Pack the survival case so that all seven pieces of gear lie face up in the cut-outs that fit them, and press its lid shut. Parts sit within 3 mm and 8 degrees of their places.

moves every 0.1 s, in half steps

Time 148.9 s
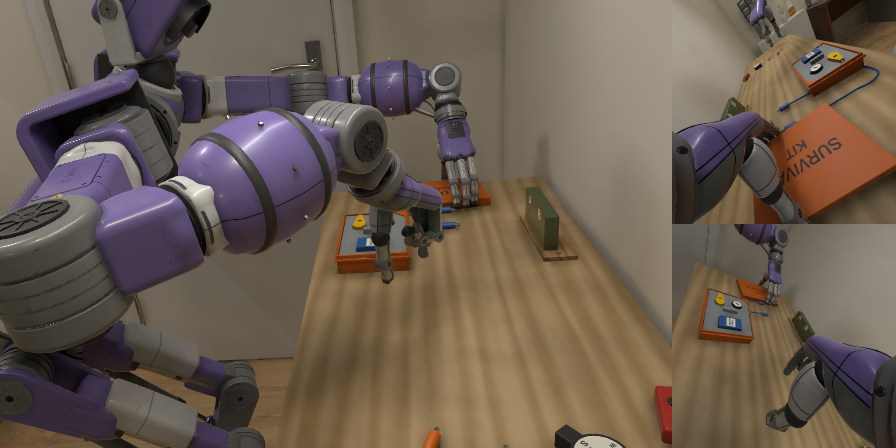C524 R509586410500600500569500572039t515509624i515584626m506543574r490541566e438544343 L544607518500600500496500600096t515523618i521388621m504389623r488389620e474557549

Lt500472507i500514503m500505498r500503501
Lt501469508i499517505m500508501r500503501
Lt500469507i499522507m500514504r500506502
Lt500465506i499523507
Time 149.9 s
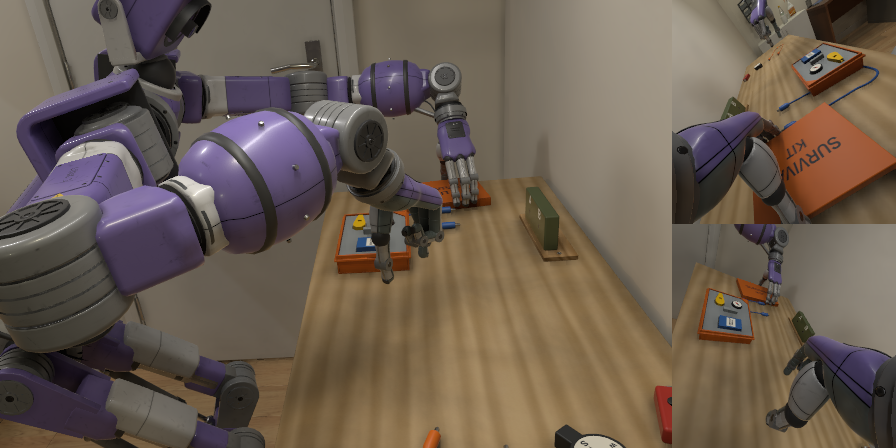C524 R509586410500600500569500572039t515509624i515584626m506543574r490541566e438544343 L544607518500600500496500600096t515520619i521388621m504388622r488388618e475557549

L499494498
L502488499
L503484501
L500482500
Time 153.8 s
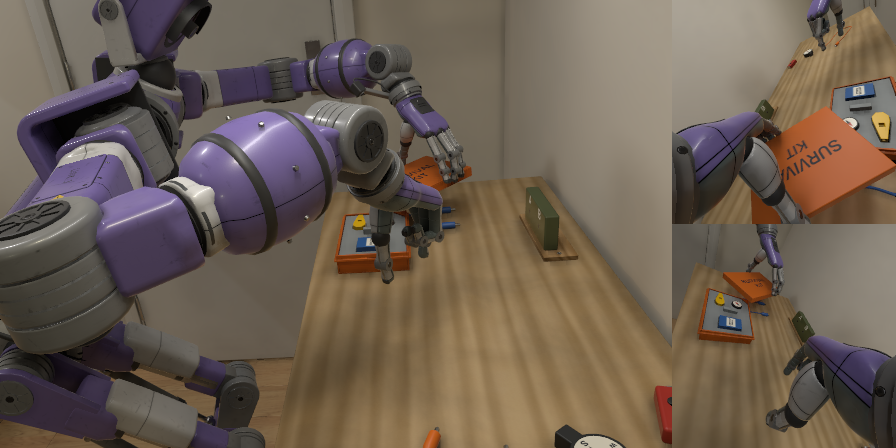C524 R509586410500600500569500572039t515509624i515584626m506543574r490541566e438545343 L528590503499600497441502581096t515519620i521387621m504387622r488387618e460552571

L467500468497472503500
L467500468498470501500
L466500466499470503500
L466500466497470503500
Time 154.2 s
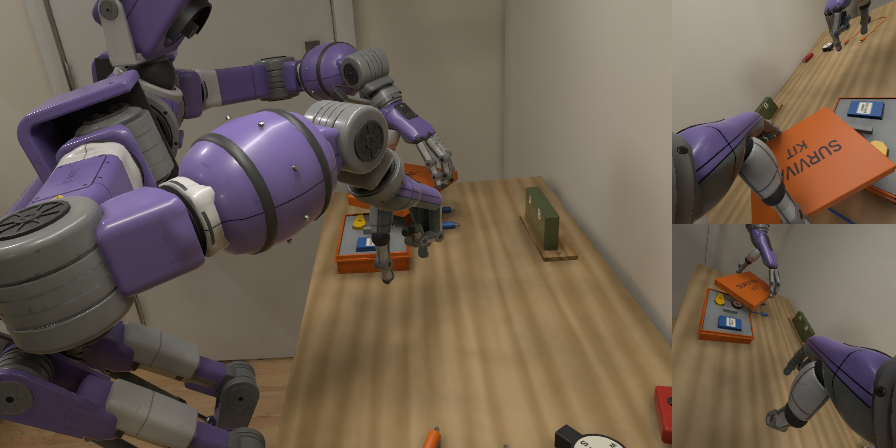C524 R509586410500600500569500572039t515509624i515584626m506543574r490541566e438545343 L520590496498600495425502566096t515519620i521387621m504387622r488387618e458551573

L466500466497470503500
L467500468499472503500i500521506r500507502
L467498468498472501500
L466498466498470501500e514494485
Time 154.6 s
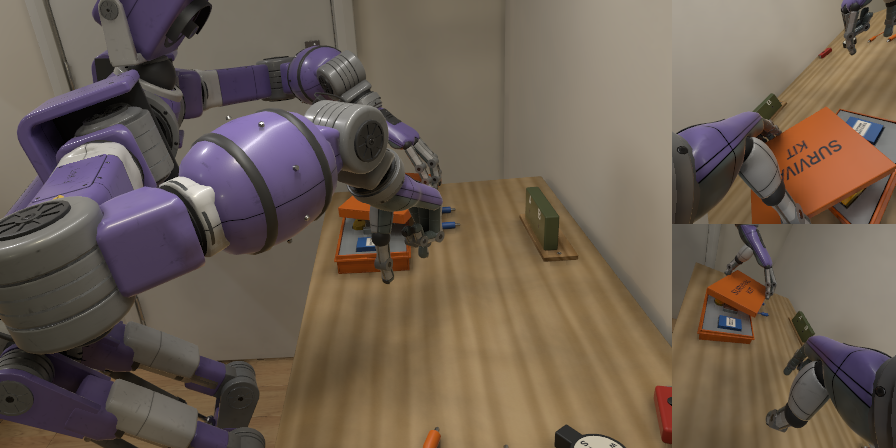C524 R509586410500600500569500572039t515509624i515584626m506543574r490541566e438545343 L513591489499600494412502548096t515519620i521387621m504387622r488387618e459551572

L466500466499470503500
L470500465499472503500
L468502464499470503500
L468498466498470501500
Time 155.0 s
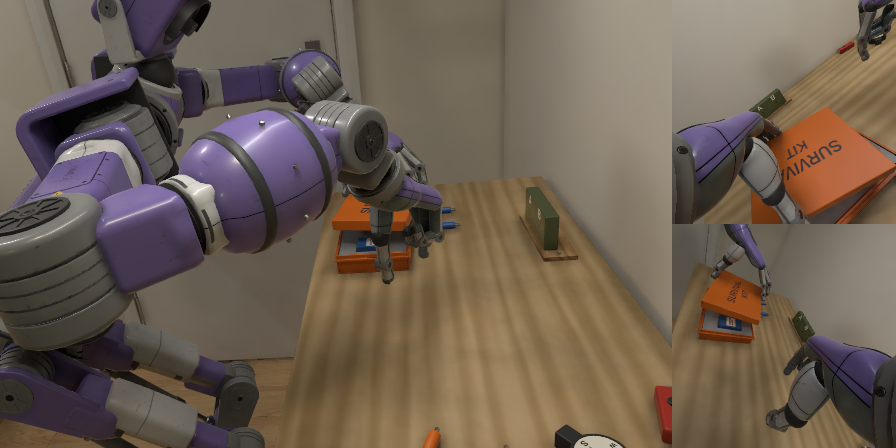C524 R509586410500600500569500572039t515509624i515584626m506543574r490541566e438544343 L506591481499600492404501527096t515519620i522387621m504387622r488387618e464551566

L470500472498472501500
L476504476499474503500
L484510482501484502500
L490514488500494500500e510502486
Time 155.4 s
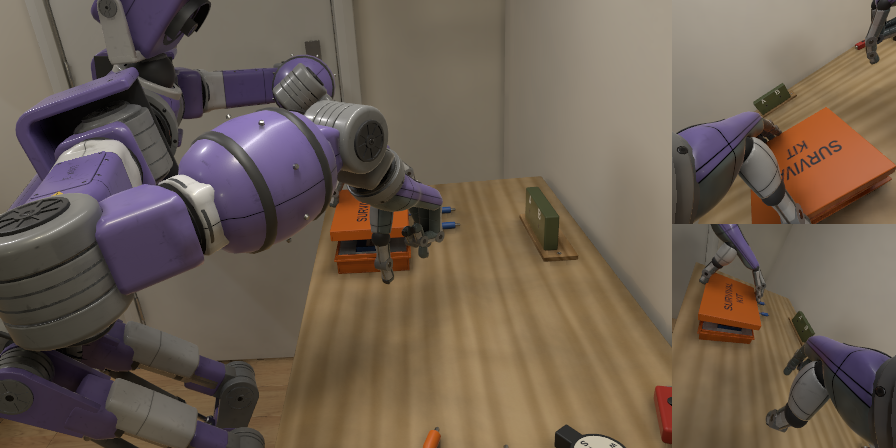C524 R509586410500600500569500572039t515509624i515584626m506543574r490541566e438544343 L502592476500600492401501511096t515519620i522387621m504387622r488387618e469552559

L494516495
L500516500
L500514500
L501512502t498467505i499520505
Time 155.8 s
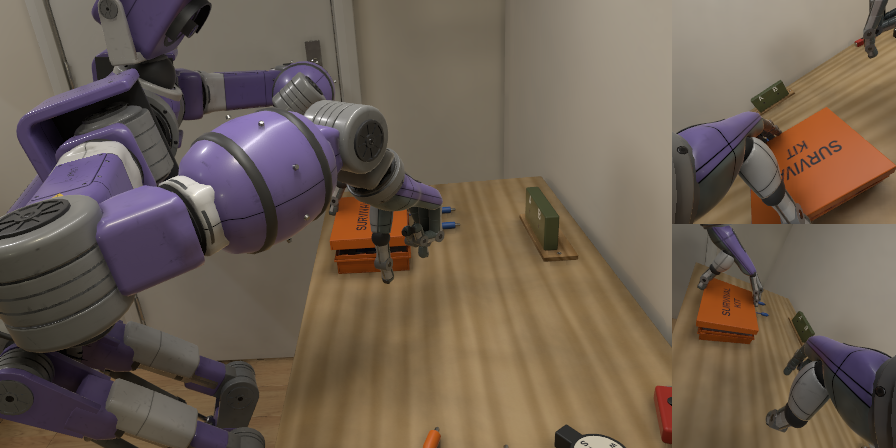C524 R509586410500600500569500572039t515509624i515584626m506543574r490541566e438544343 L501595476500600491401501511096t515519620i522387621m504387622r488387618e469554559

hold
L501502502
hold
hold
L500500500
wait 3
L502502499
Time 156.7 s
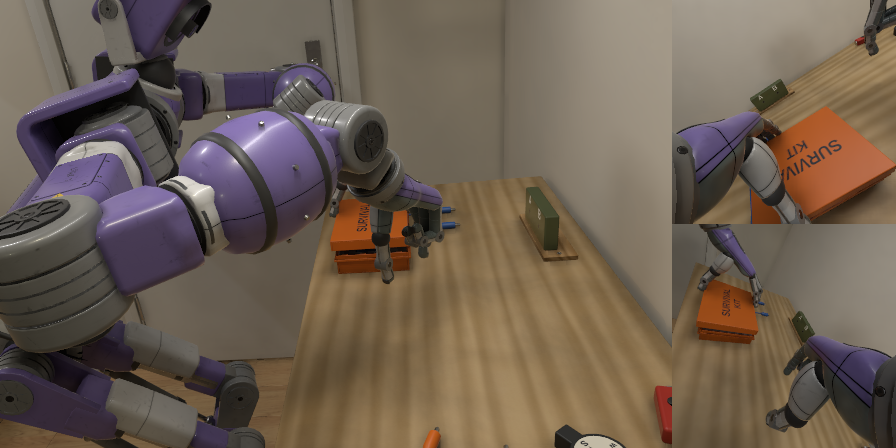C524 R509586410500600500569500572039t515509624i515584626m506543574r490541566e438544343 L501596476500600492401501511096t515519620i521387621m504387622r488387618e469554559

L502504499
L502506499501498502500m501515502r501508503
L502506499
L502508499
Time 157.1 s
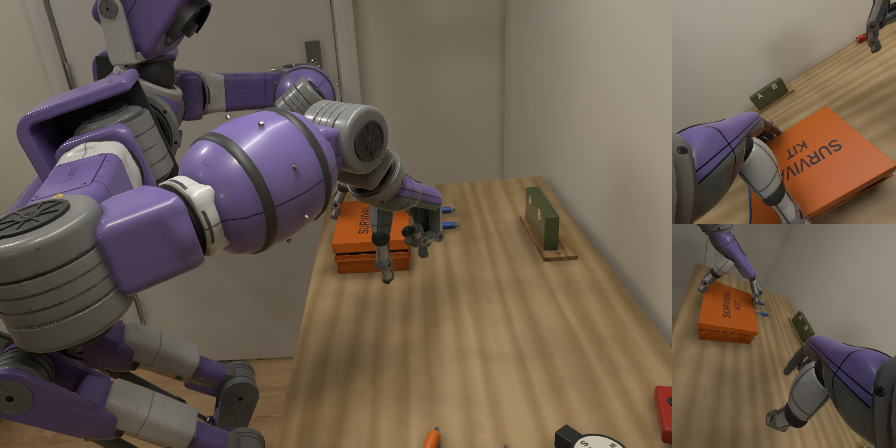C524 R509586410500600500569500572039t515509624i515584626m506543574r490541566e438544343 L502597476499600492401500510096t515519620i521387621m504387622r488387618e469555559

hold
L500502500r500509503
hold
L500500500501500502500
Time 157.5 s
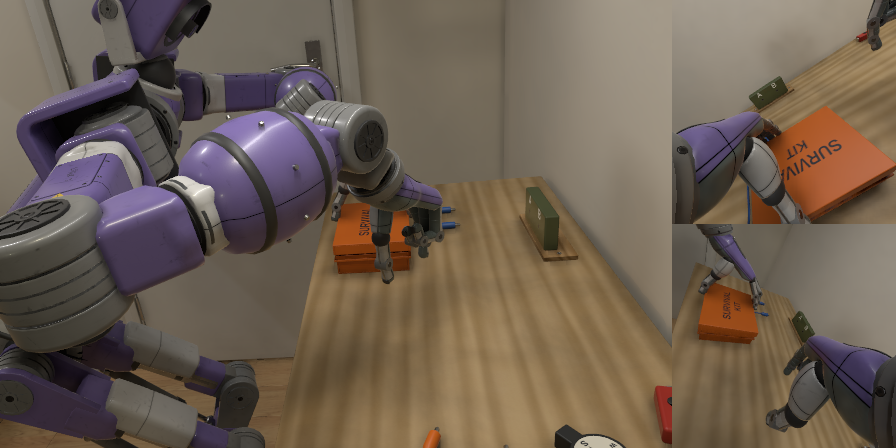C524 R509586410500600500569500572039t515509624i515584626m506543574r490541566e438544343 L502598476499600492401500510096t515519620i521387621m504387622r488387619e469556558

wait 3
L500500500
hold
L500502500
L500504500
L500504500
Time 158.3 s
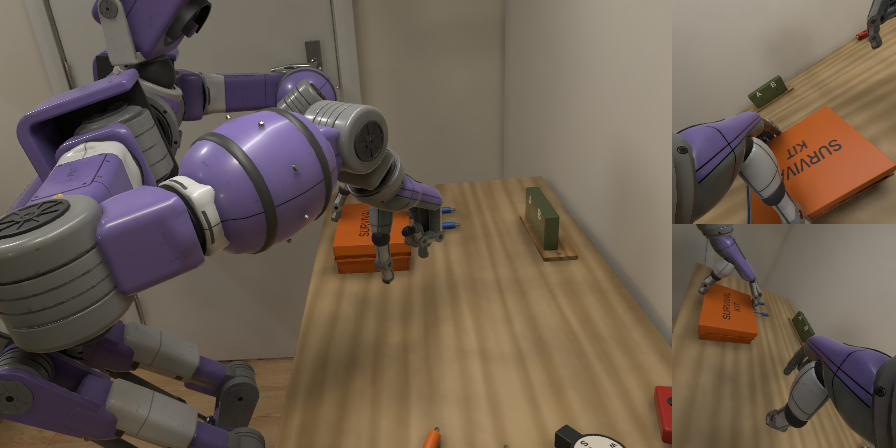C524 R509586410500600500569500572039t515509624i515584626m506543574r490541566e438544343 L502598476498600492401499510096t515519620i521387621m504387622r488387619e469556558

L500504500
L500504500
hold
hold
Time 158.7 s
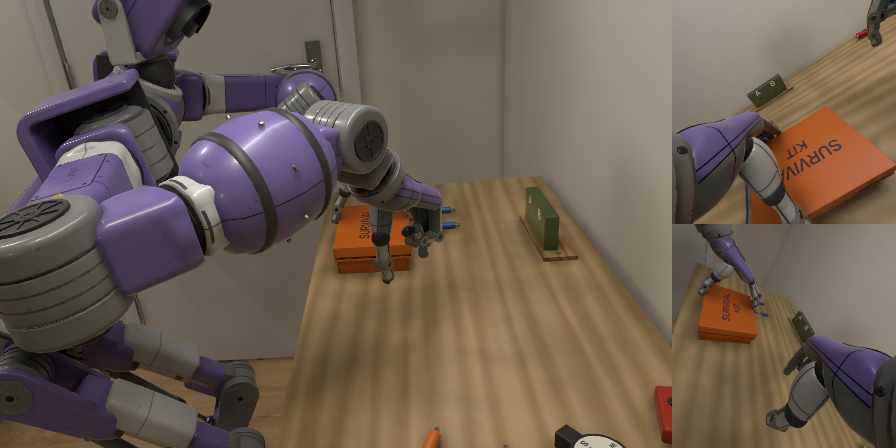C524 R509586410500600500569500572039t515509624i515584626m506543574r490541566e438544343 L502599476498600492401499510096t515519620i521387621m504387622r488387619e469556558

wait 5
L500500500
L500502500
hold
L500504500
hold
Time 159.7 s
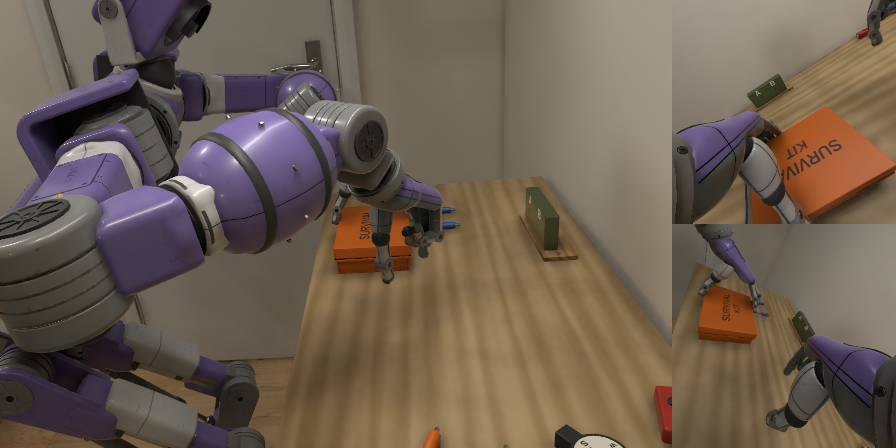C524 R509586410500600500569500572039t515509624i515584626m506543574r490541566e438544343 L502600476499600492401499510096t515519620i521387621m504387622r488387619e469557558

L500504500i499519505
hold
L500504500500500500500
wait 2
Lt498483504i499509503m501507501r500505502
Lt500501500i500501500m500501500r500501500
L500502500t500501499i500499499m500499499r500499499
Lt500502499i500499499m500499499r500498499
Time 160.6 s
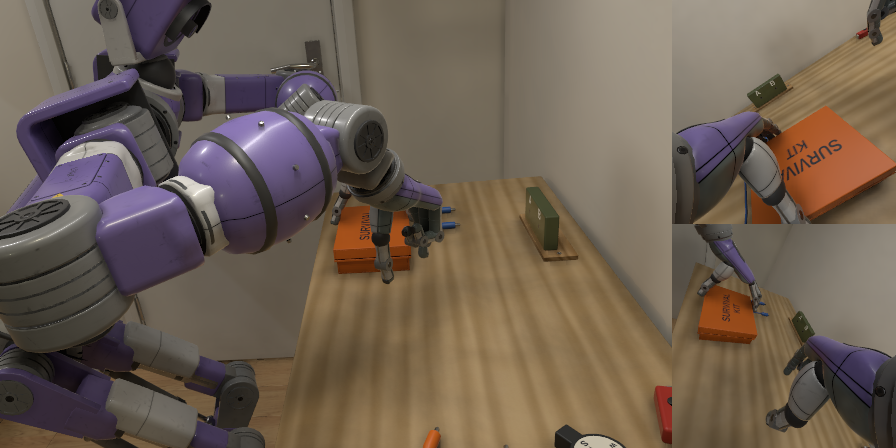C524 R509586410500600500569500572039t515509624i515584626m506543574r490541566e438544343 L502600476499600492401500510096t515521619i521386620m504386622r488387618e469557558

Lt500501499i500498499m500498499r500497498
Lt500502498i500497498m500497498r500497498
Lt500506494i500492494m500492494r500492494
Lt502509494m500492494r500492494
Lt499507496
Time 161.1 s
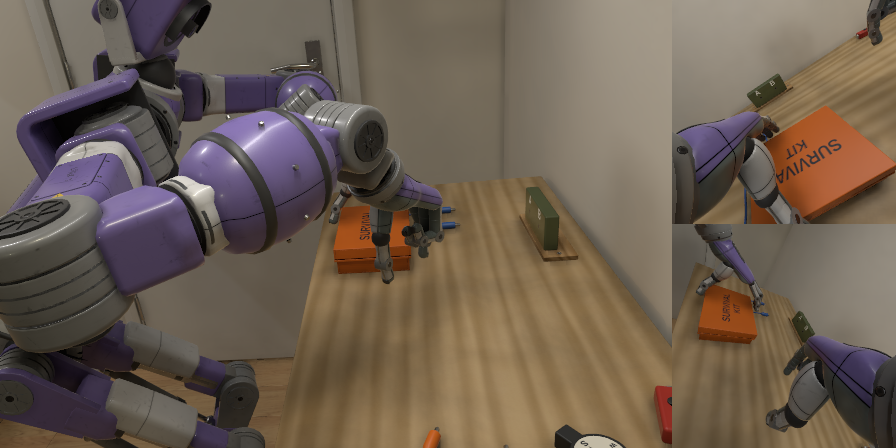C524 R509586410500600500569500572039t515509624i515584626m506543574r490541566e438544343 L502600476499600492401500510096t516524616i521381616m504381617r488381614e469557558

Lt499505497
hold
Lt500499500
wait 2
L500498500
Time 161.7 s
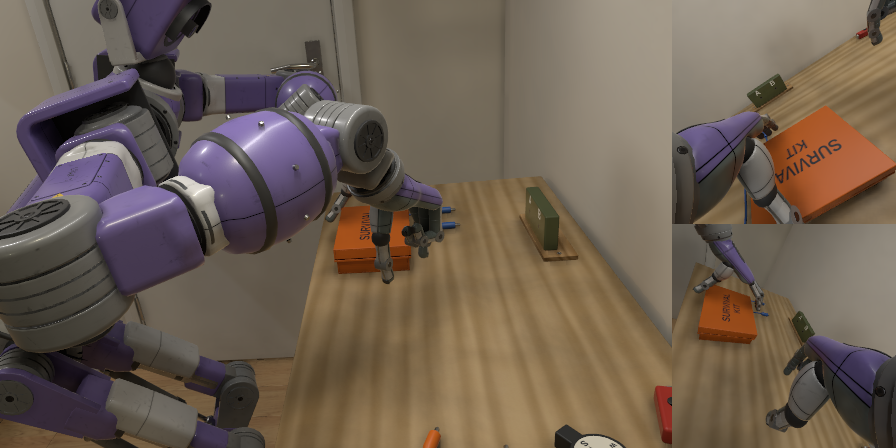C524 R509586410500600500569500572039t515509624i515584626m506543574r490541566e438544343 L502600476499600492401500510096t515530613i521377613m504376615r488376611e469557558

L502496499
L502488499
L500480500
L497474499
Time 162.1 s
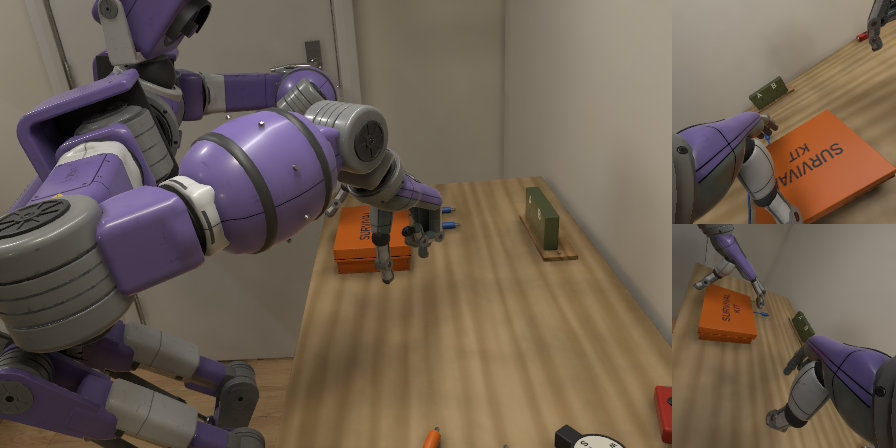C524 R509586410500600500569500572039t515509624i515584626m506543574r490541566e438544343 L502598476499600492401500510096t515530613i521377613m504376615r488376611e470556558

L499472498
L500476500e503480501
L501484502
hold
